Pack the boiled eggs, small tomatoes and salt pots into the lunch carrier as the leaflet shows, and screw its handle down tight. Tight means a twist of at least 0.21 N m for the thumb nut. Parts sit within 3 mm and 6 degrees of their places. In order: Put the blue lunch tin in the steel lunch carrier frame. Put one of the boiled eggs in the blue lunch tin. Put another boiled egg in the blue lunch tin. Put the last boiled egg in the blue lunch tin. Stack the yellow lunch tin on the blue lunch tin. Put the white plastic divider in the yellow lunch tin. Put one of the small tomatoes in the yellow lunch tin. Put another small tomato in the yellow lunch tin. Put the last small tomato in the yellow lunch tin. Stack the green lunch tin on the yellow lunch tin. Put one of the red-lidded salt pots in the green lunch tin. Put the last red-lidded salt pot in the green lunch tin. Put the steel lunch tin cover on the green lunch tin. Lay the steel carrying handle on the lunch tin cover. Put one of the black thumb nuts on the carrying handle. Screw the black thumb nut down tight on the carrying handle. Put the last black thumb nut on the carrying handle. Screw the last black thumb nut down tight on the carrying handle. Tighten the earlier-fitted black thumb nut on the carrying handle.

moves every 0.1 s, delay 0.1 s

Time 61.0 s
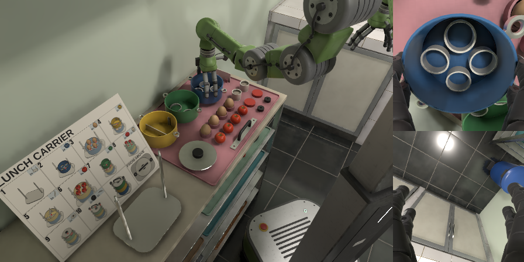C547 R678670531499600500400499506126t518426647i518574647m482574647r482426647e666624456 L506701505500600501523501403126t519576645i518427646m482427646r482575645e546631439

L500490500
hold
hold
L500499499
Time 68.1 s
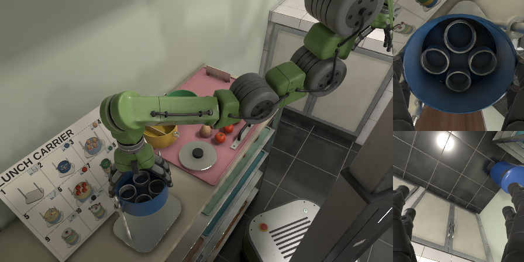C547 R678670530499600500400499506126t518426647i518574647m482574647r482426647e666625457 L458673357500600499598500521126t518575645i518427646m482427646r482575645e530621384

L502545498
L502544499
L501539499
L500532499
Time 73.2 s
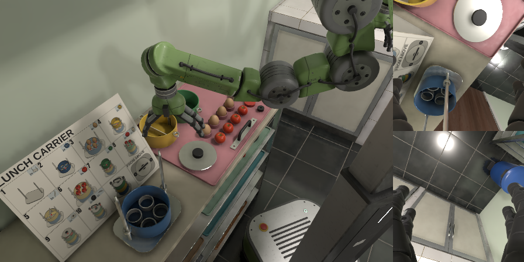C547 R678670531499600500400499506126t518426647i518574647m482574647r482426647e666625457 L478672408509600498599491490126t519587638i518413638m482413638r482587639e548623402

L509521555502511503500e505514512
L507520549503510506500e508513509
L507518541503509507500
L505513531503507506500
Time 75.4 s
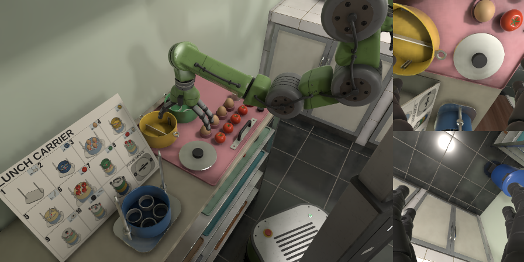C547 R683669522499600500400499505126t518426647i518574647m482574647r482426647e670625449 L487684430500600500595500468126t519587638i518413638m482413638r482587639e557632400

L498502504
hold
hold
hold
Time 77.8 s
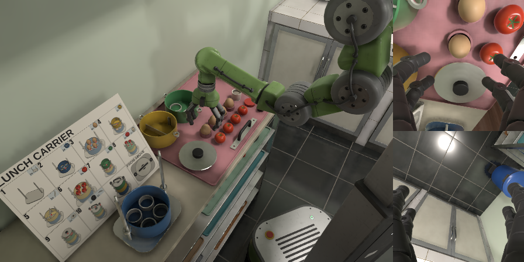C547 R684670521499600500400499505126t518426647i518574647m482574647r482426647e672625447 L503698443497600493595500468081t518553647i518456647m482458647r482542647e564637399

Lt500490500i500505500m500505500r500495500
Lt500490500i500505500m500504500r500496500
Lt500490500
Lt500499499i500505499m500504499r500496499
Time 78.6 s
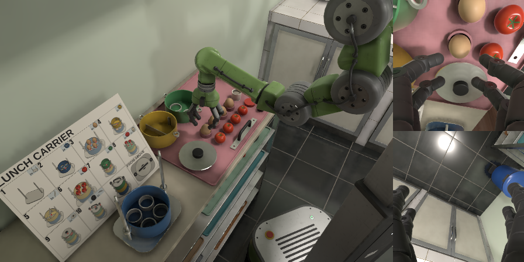C547 R684670521499600500400499505126t518426647i518574647m482574647r482426647e672625447 L502698443497600493595500468047t518534646i518471646m482471646r482529646e564637399

L500519497501500500500
L500521499
L500518499
L500513499
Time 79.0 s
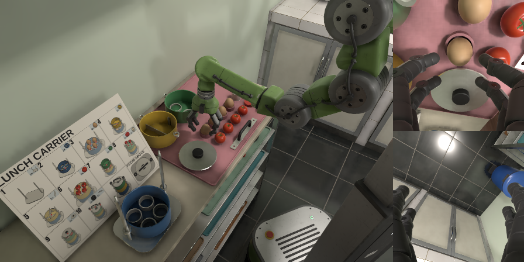C547 R684670521499600500400499505126t518426647i518574647m482574647r482426647e672625447 L502706443498600493595500468052t518534647i518467646m482467646r482533646e564640399

L501507499
L501502499500500500500
hold
hold
L501500499
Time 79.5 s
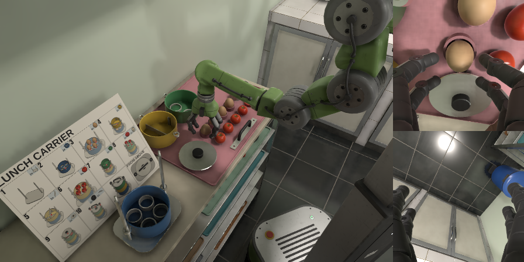C547 R684670521499600500400499505126t518426647i518574647m482574647r482426647e672625447 L502708443498600493595500468052t518534647i518466646m482466646r482534646e564640399

L502500498t500497500i500502501m500502501r500498501
Lt500491500i500508501m500508501r500492501
Lt500488500i500512500m500512500r500488500
Lt500488500i500512500m500512500r500487500
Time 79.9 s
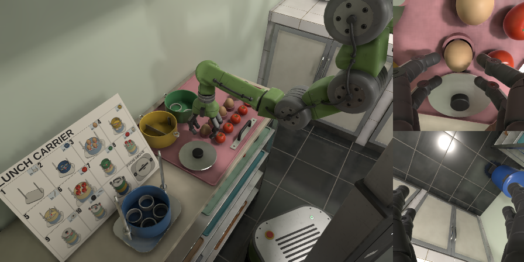C547 R684670521499600500400499505126t518426647i518574647m482574647r482426647e672625447 L503709442498600493595500468043t518529647i518470647m482470647r482530647e565641398

Lt500487500i500513500m500513500r500487500
Lt500498500i500502500m500506500r500494500
Lt500494497i500510496m500505497r500494497
Lt500490495i500518493m500510495r500490495
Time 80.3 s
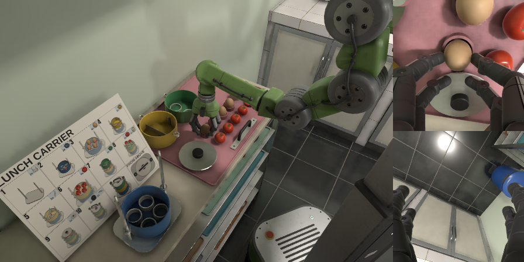C547 R684670521499600500400499505126t518426647i518574647m482574647r482426647e672625447 L503708442498600493595500468032t518523648i518475648m482482647r482517647e565641398

Lt500485494i500523491m500514493r500486493
Li500521492m500511495
Lt500483494i500523492m500508497r500492497
hold
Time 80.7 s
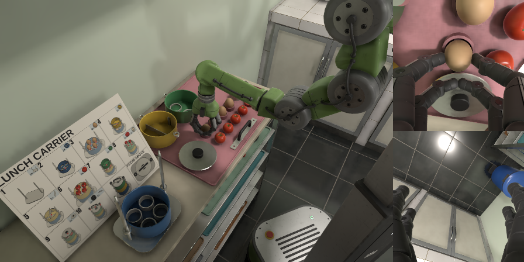C547 R684670521499600500400499505126t518426647i518574647m482574647r482426647e672625447 L503709442498600493595500468029t518522647i518477646m482493641r482506641e565641398

Lm500504499
hold
L500499499
L500491499
L500483499
L500478499
L499478499
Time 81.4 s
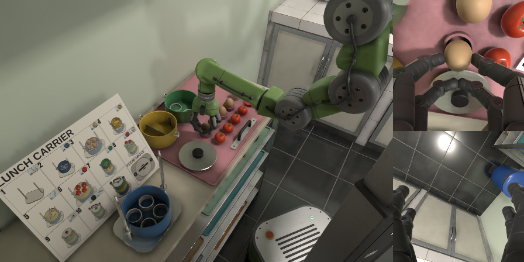C547 R684670521499600500400499505126t518426647i518574647m482574647r482426647e672625447 L503705442498600493595500468029t518522647i518476647m482493642r482506642e565640398

L500482499
L500487499
L500492500
hold
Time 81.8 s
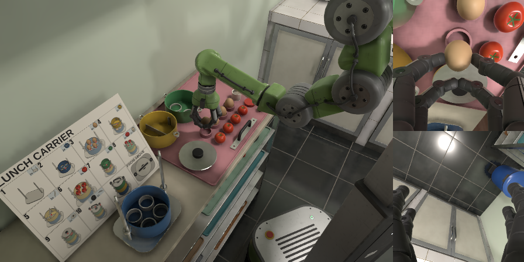C547 R684670521499600500400499505126t518426647i518574647m482574647r482426647e672625447 L503698442497600493595500468029t518522647i518476647m482493642r482506642e565638398

hold
hold
L492490491500498500500
L482479483500497500500
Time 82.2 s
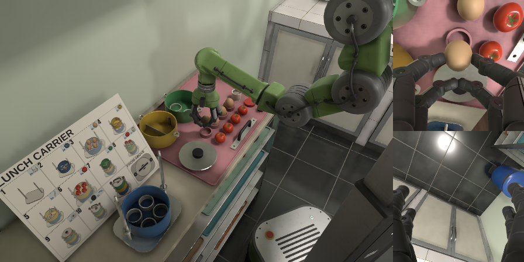C547 R684670521499600500400499505126t518426647i518574647m482574647r482426647e672625447 L503697442498600493595500468029t518522647i518476647m482493642r482506642e565638398

L474470476500495499500
L470466471499494499500
L467463469500493500500
L466462469501494501500
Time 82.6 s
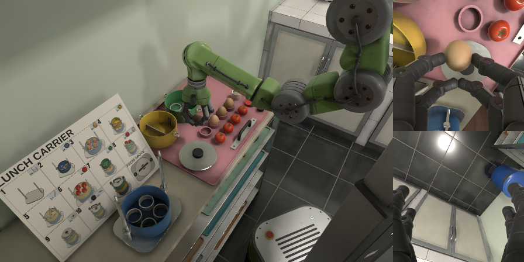C547 R684670521499600500400499505126t518426647i518574647m482574647r482426647e672625447 L493687434499600493597499474029t518522647i518476647m482493642r482506642e560634399

L467462470501494502500
L469463469500494502500
L470463468500493501500
L470464466500493501500
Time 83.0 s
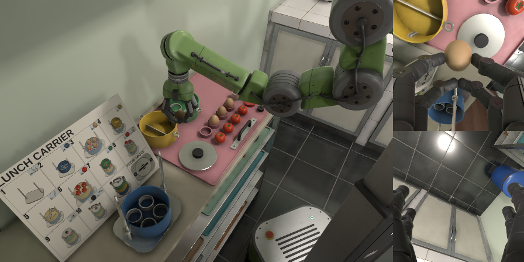C547 R684670521499600500400499505126t518426647i518574647m482574647r482426647e672625447 L479671421497600495598502483029t518522647i518476647m482493642r482506642e552627398

L472467462500493501500
L475471458500493501500
L479474454500493501500
L483478450500492501500
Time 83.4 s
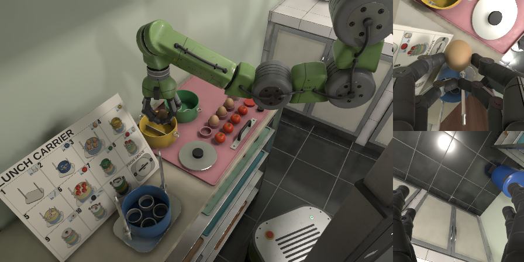C547 R683670521499600500400499505126t518426647i518574647m482574647r482426647e672625447 L468658406497600495600503493029t518522647i518476647m482493642r482506642e542619395

L489483446500492501500
L493486444500492501500
L497491442500492501500
L499496441500492501500
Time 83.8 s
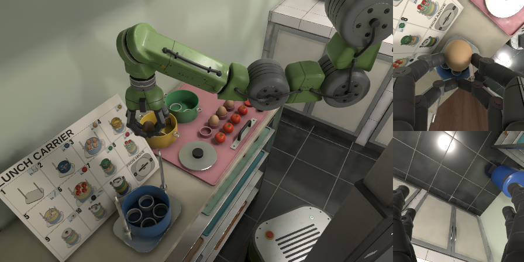C547 R683670521499600500400499505126t518426647i518574647m482574647r482426647e672625447 L462650384497600496600504504029t518522647i518476647m482493642r482506642e537614388

L501497441500492501500
L502497441499492501500
L502501441499492501500
L502509445500492501500
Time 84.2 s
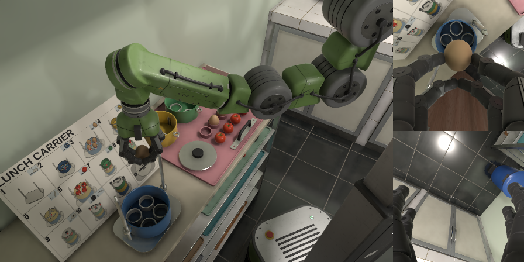C547 R683670521499600500400499505126t518426647i518574647m482574647r482426647e672625447 L462649360496600496599505516029t518522647i518476647m482493642r482506642e535613379

Re500501500 L501526462500495501500e502504486
L501543480
L501555494
L501556499
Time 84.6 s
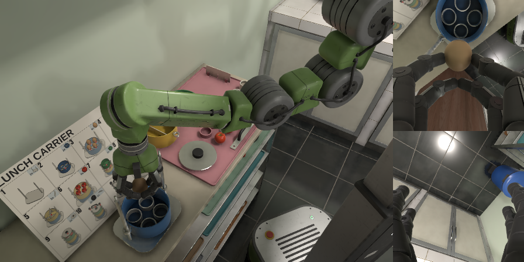C547 R683669521499600500400499505126t518426647i518574647m482574647r482426647e672625447 L462659343496600496597505523029t518522647i518476647m482493642r482506642e535615373

L500552502
L500546502
L501535501
L502524501
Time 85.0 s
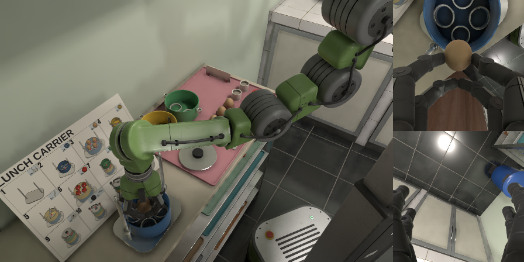C547 R683670521499600500400499505126t518426647i518574647m482574647r482426647e672625447 L462681342496600495597505523029t518522647i518477647m482493642r482506642e536625373

L502512501
L501504501
L501500501
hold
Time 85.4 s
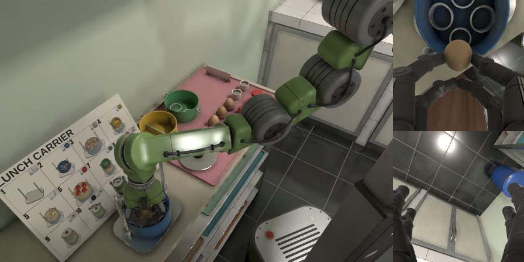C547 R683670521499600500400499505126t518426647i518574647m482574647r482426647e672625447 L462688343496600495597505523029t518522647i518477647m482493642r482506642e537628374

hold
hold
L501507500500499500500
L501515500
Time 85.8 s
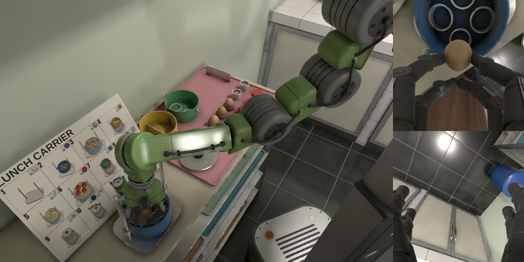C547 R683670521499600500400499505126t518426647i518574647m482574647r482426647e672625447 L462688343495600495597506523029t518522647i518477647m482493642r482506642e537628374

L501522500
L501524500
L501525500
L501523500
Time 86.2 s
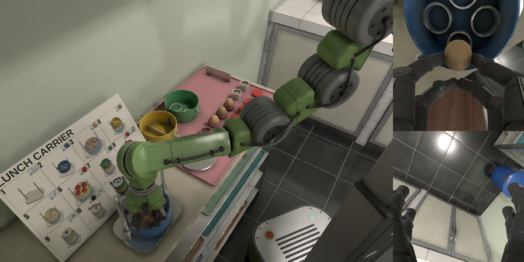C547 R683670521499600500400499505126t518426647i518574647m482574647r482426647e672625447 L462696343496600495597505524029t518521647i518477647m482493642r482506642e537630374

L501518499
L501512499
L502506499
hold
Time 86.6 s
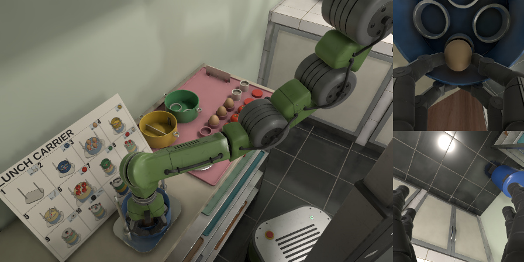C547 R683670521499600500400499505126t518426647i518574647m482574647r482426647e672625447 L462704343496600495597505524029t518521647i518477647m482493642r482506642e536632373

hold
hold
hold
L501500500
hold
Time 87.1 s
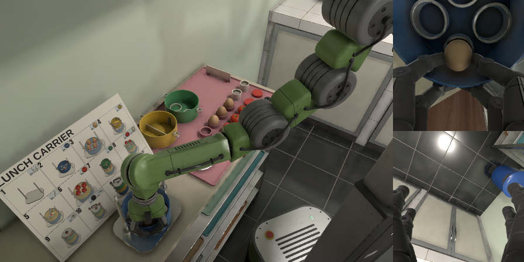C547 R683670521499600500400499505126t518426647i518574647m482574647r482426647e672625447 L462705343496600495597505524029t518521647i518477647m482493642r482506642e536632374

L501501501
L501501501499501500500
L502501500
L502501500500500500500
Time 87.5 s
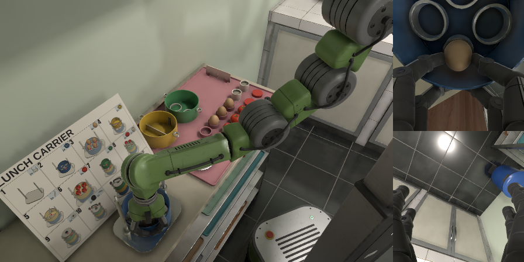C547 R683670521499600500400499505126t518426647i518574647m482574647r482426647e672625447 L462706343496600494597505523029t518521647i518477647m482493642r482506642e536632374

hold
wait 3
L501500500
hold
hold
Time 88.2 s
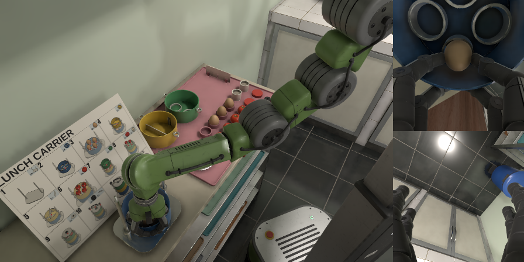C547 R683670521499600500400499505126t518426647i518574647m482574647r482426647e672625447 L462706343496600494597505523029t518522647i518476647m482493642r482506642e537633374

Lt500488496i500518494m500500501r500501500
Lt500490497i500514496m500497501r500503501
Lt500492498i500512497m500495502r500505502
Lt500493498i500510497m500494502r500506502
Lt500494498i500509498m500494502r500506502
Li500508499m500495502r500505502
Li500508498m500496501r500504501
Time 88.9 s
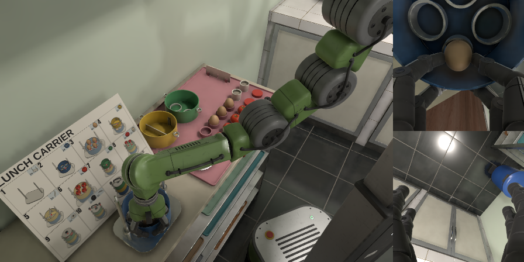C547 R683670521499600500400499505126t518426647i518574647m482574647r482426647e672625447 L462706343496600495597505523030t518522647i518476647m482487644r482512644e537633374

Lt500495499i500507498r500503501
Lt500497499i500506498
Lt500499500i500502500m500501500r500499500
Lt500501500i500500501m500501500
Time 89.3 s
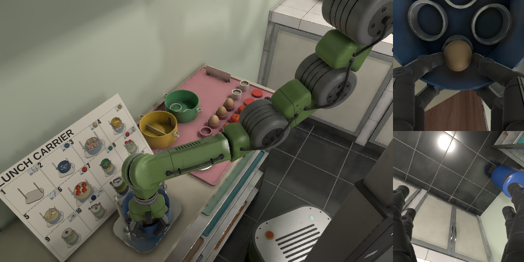C547 R683670521499600500400499505126t518426647i518574647m482574647r482426647e672625447 L462706343496600495597505523031t518522647i518475647m482484645r482516645e537633374

Lt500501500i500499501m500499500r500500499
Lt500502500i500498500r500502500
Lt500502500i500498500m500497500r500503500
L501500499t500503500i500498499
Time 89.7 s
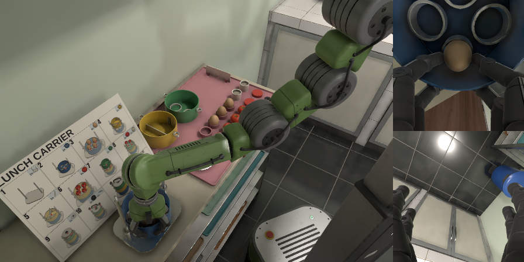C547 R683670521499600500400499505126t518426647i518574647m482574647r482426647e672625447 L462706343496600495597505523034t518524647i518473648m482483645r482515644e537633374

Lr500502500
Li500501500
hold
L501498500
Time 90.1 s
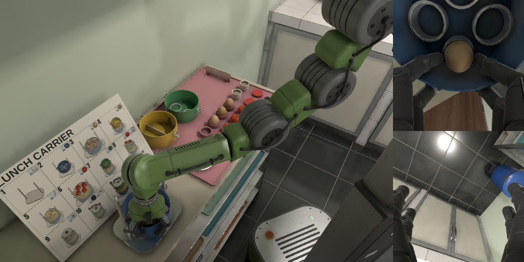C547 R683670521499600500400499505126t518426647i518574647m482574647r482426647e672625447 L462706343496600494597505523038t518526647i518472647m482481645r482518645e536633374

L502493500i500501500
L502487500
L501477500502500498500t500499500i500501500m500496501r500504501
L498472503505500496500t500501499i500499499m500493501r500508501
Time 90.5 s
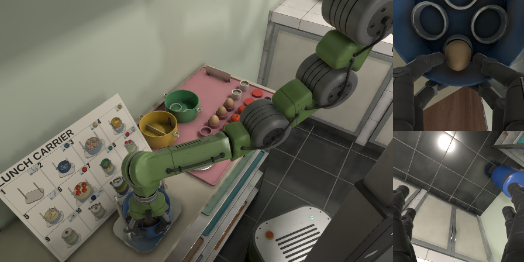C547 R683670521499600500400499505126t518426647i518574647m482574647r482426647e672625447 L463703343496600495597505523037t518527647i518473647m482481645r482518645e537632374

L493476516t500506499i500494499m500487501r500513501
L489487530502500498500t500508500i500492499m500487501r500512501
L486495537r500509501
L484497536i500497500m500493500
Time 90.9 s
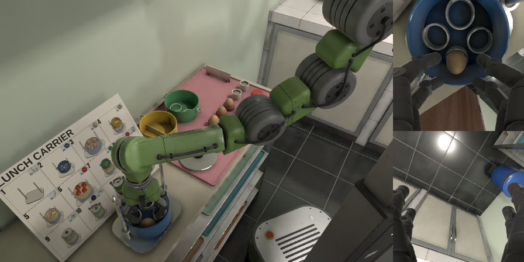C547 R684670521499600500400499505126t518426647i518574647m482574647r482426647e672625447 L459695352500600499597501523049t518532646i518468646m482469646r482531646e534629375

L488499529m500498500
L492499520
L497499510
hold
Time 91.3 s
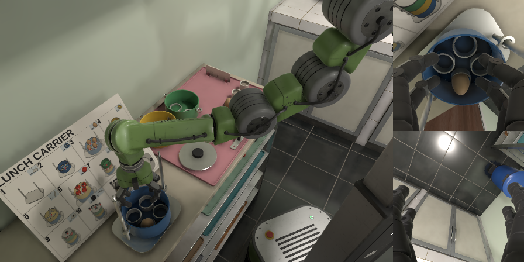C547 R683670521499600500400499505126t518426647i518574647m482574647r482426647e672625447 L454695363500600499597500523052t518534647i518466646m482466647r482534647e530628379

hold
L501499499
L501499499t500497500i500503500m500503500r500497500
L504499496501501500500t500495500i500505500m500505500r500495500
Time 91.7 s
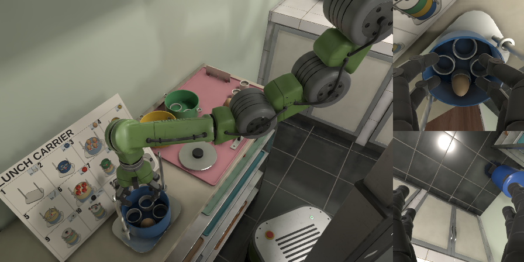C547 R683670521499600500400499505126t518426647i518574647m482574647r482426647e672625447 L454695363500600499597500523052t518534647i518466646m482466647r482534647e530628379

L507499492t500495500m500505500
L509500489500502500500t500495500i500505500m500505500r500495500
L509500488t500495500i500505500m500505500r500495500
L508500487500501500500t500495500i500505500m500505500r500495500
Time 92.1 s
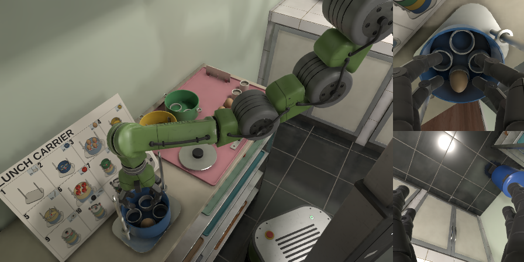C547 R683670521499600500400499505126t518426647i518574647m482574647r482426647e672625447 L457695360500600500598500521040t518528647i518471646m482471647r482528647e531629378

L507500486501501500500t500495500i500505500m500505500r500495500
L505502484t500495500i500505500m500505500r500495500
L503504483t500495500i500505500m500505500r500495500
L502504484t500495500i500505500m500505500r500495500
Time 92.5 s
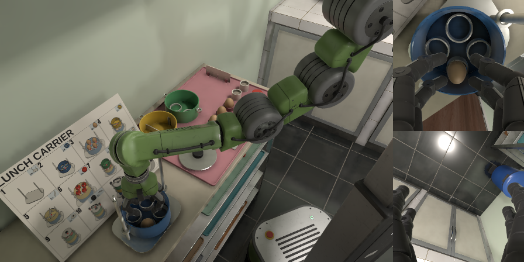C547 R683670521499600500400499505126t518426647i518574647m482574647r482426647e672625447 L459696354500600500598500520028t518521647i518477646m482477647r482522647e533629376

L502503487t500495500i500505500m500505500r500495500
L501500492t500495500i500505500m500505500r500495500
Lt500495500i500505500m500505500r500495500
Lt500495500i500505500m500505500r500495500
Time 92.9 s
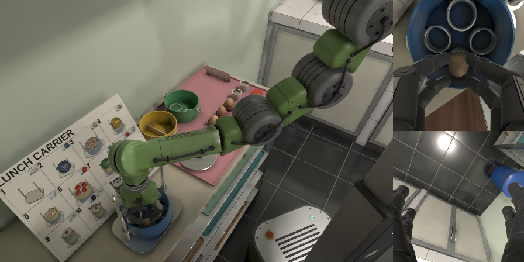C547 R683670521499600500400499505126t518426647i518574647m482574647r482426647e672625447 L459697350500600501598500520016t518515647i518483646m482483647r482517647e532629374

Lt500495500i500505500m500505500r500495500
Lt500495500i500505500m500505500r500495500
Lt500495500i500505500m500505500r500495500
Lt500495500i500505500m500505500r500495500
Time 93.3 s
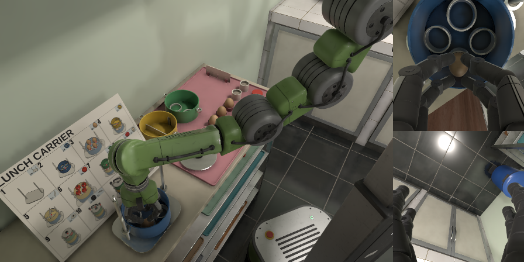C547 R683670521499600500400499505126t518426647i518574647m482574647r482426647e672625447 L459697350500600500598500520005t518509647i518489647m482488647r482511647e532629374

L501500499t500503500i500499500m500500499r500501500
L501502500i500498500m500499500r500502500
L502503500i500498500m500498500
L502504501499500501500
